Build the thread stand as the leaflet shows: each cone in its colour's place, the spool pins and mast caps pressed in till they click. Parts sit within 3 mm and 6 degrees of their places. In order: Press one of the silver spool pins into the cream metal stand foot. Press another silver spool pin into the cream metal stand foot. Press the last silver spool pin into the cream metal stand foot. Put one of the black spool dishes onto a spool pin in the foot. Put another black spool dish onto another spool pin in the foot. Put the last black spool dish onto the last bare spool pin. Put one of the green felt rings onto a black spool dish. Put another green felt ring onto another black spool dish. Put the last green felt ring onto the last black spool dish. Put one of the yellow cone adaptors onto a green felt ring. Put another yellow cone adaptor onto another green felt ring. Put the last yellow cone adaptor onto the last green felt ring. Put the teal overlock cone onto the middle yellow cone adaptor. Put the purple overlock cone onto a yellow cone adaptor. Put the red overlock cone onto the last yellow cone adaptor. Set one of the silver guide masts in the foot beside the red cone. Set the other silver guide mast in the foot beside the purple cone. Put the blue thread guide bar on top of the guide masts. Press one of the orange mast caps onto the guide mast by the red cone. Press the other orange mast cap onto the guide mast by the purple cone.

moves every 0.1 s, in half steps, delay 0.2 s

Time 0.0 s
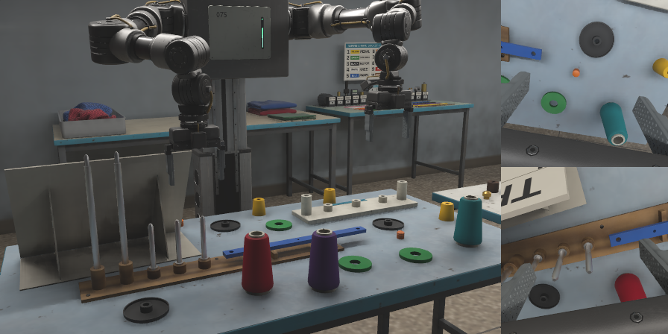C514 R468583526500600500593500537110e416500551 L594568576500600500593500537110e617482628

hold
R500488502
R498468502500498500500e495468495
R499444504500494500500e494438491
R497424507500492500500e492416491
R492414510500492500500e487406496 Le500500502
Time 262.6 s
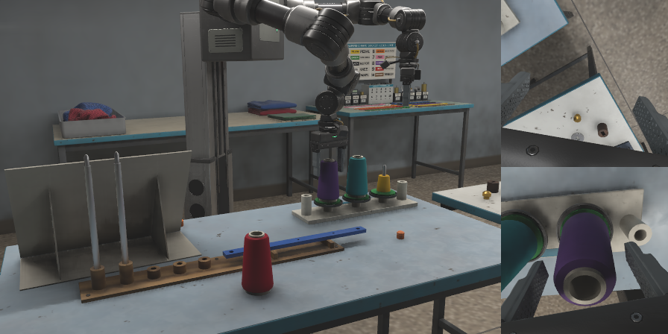C514 R559599607500600500414500448082e549499555 L643556692500600500534500594110e618469744

hold
R498478500
R498454500
R498430500
R495418497
R487428472
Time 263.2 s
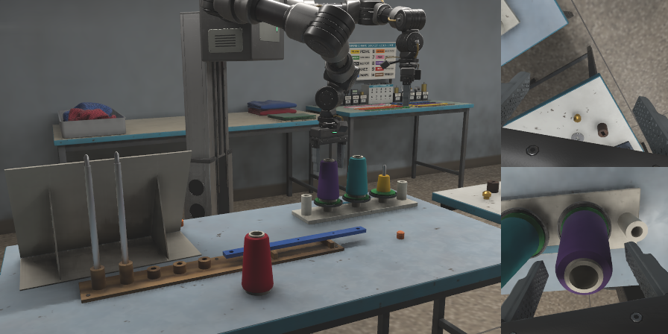C514 R559593607500600500414500448082e550493553 L643556692500600500534500594110e618469744

R474450442500502500500
R464478419500504500500e437468430
R460498409500504500500
R456506408500504502500
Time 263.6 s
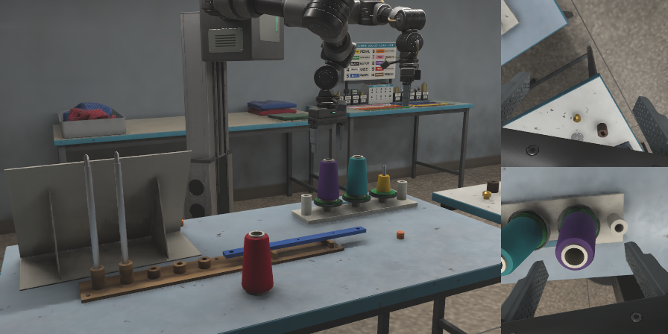C514 R555579599501600500414501449082e543483542 L643556693500600500534500594110e618469744

R456506412500504502500
R459504414500504500500
R462502411
R463502413500504500500
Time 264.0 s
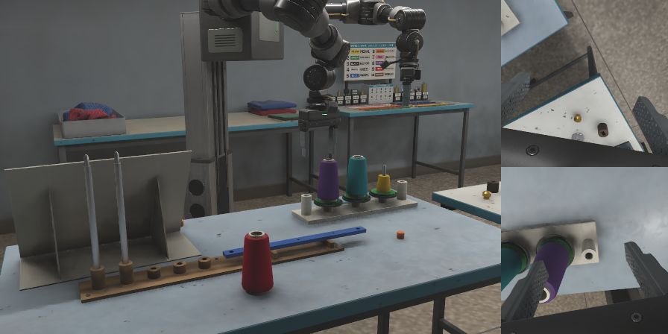C514 R546580579500600501412500452082e522482528 L643556692500600500534500594110e618469744

R461504413e409482467
R458506410500504500500
R458506408500504500500
R460506408498504500500
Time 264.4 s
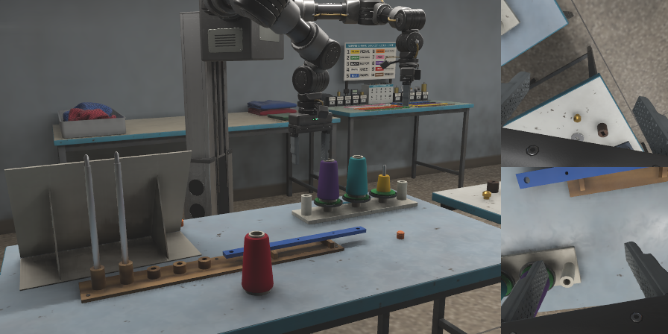C514 R536581557500600501411500454082e501478520 L643556692500600500534500594110e618469744

R460506408498504500500
R458506412500504500500
R456504412500504500500
R454504412500504500500
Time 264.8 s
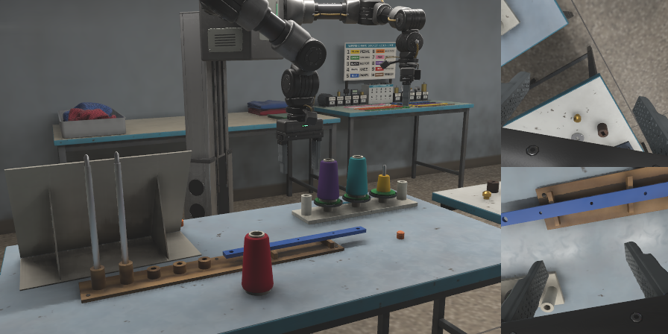C514 R528582540500600500410500456082e483476517 L643556692500600500534500594110e618469744

R454506412
R459510416498504498500
R461512417498504500500
R463508413500504500500
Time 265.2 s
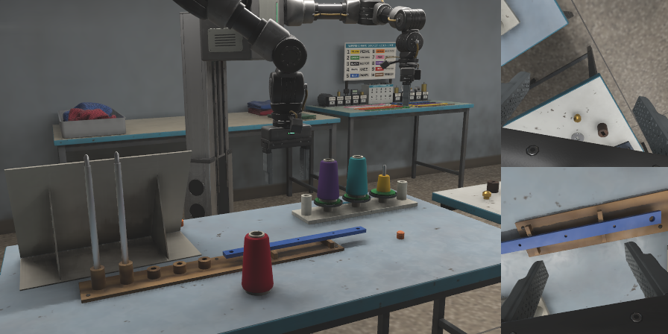C514 R519584521500600501409500459082e471475518 L643556692500600500534500594110e618469744

R462502411500504500500
R460502411498504500500
R461506413498504500500
R464522421e520506499
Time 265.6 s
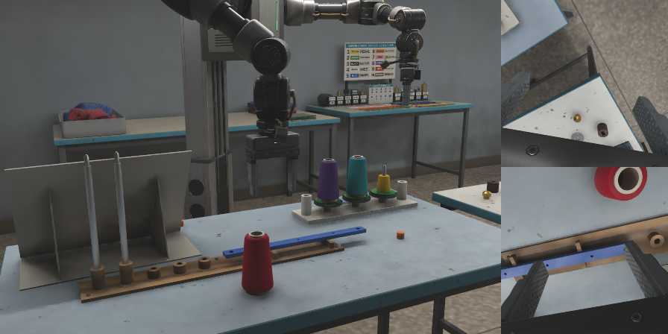C514 R509585499500600501408500462082e467475518 L643556692500600500534500594110e618469744

R472536434500502500500
R487546460
R496550487498502500500
R500532502
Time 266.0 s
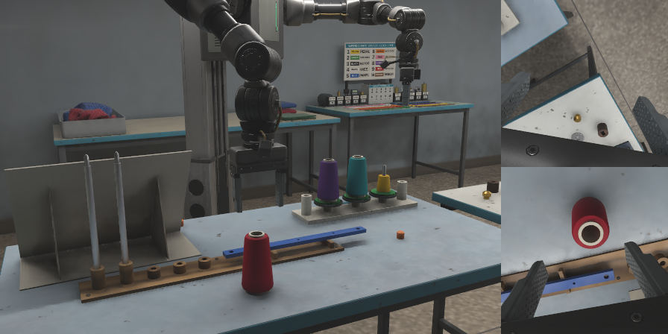C514 R504591486500600501407501463082e474479518 L642556692500600500534500594110e618469744

hold
hold
hold
hold
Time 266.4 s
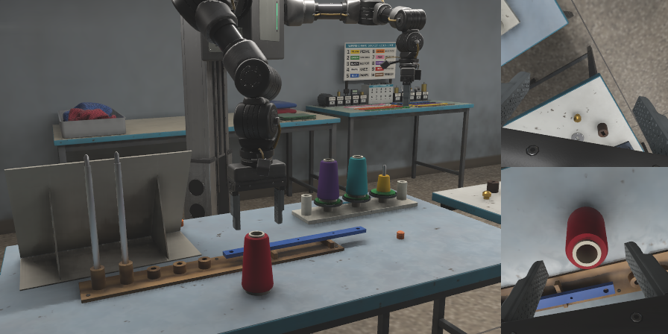C514 R504597485500600500407500464082e475481518 L643556692500600500534500594110e618469744

hold
R498508500
R496518503
R497528505
